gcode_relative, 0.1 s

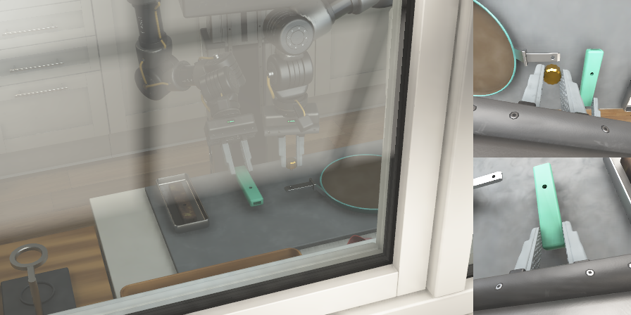R 420 -102 48, 76 8 -64, 11 -99 0, 29. L 527 -11 125, 0 1 -100, -13 -99 -1, 22. Camera 1884 -330 1003, -84 13 -53, 17 98 -4

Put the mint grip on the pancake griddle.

T1 G91 G1 X1.0 Y-5.5 Z3.9 A0.2 B0.1 C2.7 S0.0
T2 G91 G1 X0.0 Y0.0 Z0.0 A0.0 B0.0 C0.0 S12.9
